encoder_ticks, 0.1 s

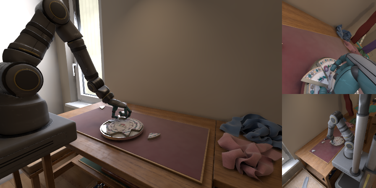R joints -8 24 -13 135 -90 32 147, 402 -134 822, 4 -9 -99, 40 -91 10, 27, tips 13 12 91, 13 67 91, 6 36 62. Torso joints 526. Base. Camera -101 -534 1096, 85 49 -22, 50 -87 1
1962,2321,1901,3582,1018,2412,3723,27,13,12,91,13,67,91,6,36,62,526,0,0,2048

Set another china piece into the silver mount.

1965,2336,1898,3576,1001,2406,3742,27,13,12,91,13,66,92,6,36,62,526,0,0,2048
